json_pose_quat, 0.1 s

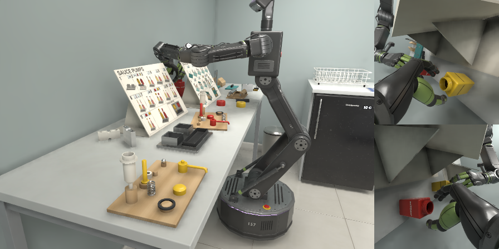R 582 -96 144, 41 20 -89, -47 88 -2, 60, tips 15 9 124, 24 85 125, 6 85 125, -10 40 66, -22 39 60. L 574 126 143, 31 -18 -93, 58 81 3, 60, tips 15 -9 125, 24 -84 125, 6 -84 126, -10 -40 66, -21 -39 60. Base. Camera 4 1635 372, 28 -91 -31, -96 -29 0
{"right": {"position": [0.582, -0.096, 0.144], "rotation": [0.229, -0.237, 0.943, 0.048], "gripper": 0.060, "thumb": [0.015, 0.009, 0.124], "index": [0.024, 0.085, 0.125], "middle": [0.006, 0.085, 0.125], "ring": [-0.010, 0.040, 0.066], "little": [-0.022, 0.039, 0.060]}, "left": {"position": [0.574, 0.126, 0.143], "rotation": [0.179, 0.302, 0.935, -0.039], "gripper": 0.060, "thumb": [0.015, -0.009, 0.125], "index": [0.024, -0.084, 0.125], "middle": [0.006, -0.084, 0.126], "ring": [-0.010, -0.040, 0.066], "little": [-0.021, -0.039, 0.060]}, "base": [0.000, 0.000, 0.000]}

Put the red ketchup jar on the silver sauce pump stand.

{"right": {"position": [0.582, -0.094, 0.131], "gripper": 0.061, "thumb": [0.015, 0.010, 0.125], "middle": [0.006, 0.085, 0.126]}, "left": {"position": [0.574, 0.127, 0.130]}}
